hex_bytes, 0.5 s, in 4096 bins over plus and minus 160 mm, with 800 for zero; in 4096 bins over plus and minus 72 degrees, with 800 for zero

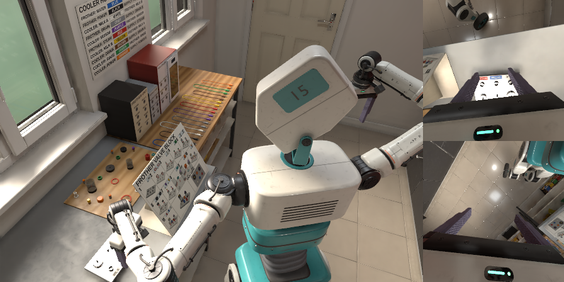R 569 739 1011, 0 100 0, -98 0 -19, 128. L -265 1073 604, 0 100 0, -36 0 -93, 85. Base. Camera 1156, 2 65 76, 100 -3 0

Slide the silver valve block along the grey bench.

8008008008008008000007AA83EACA800804864569800800800
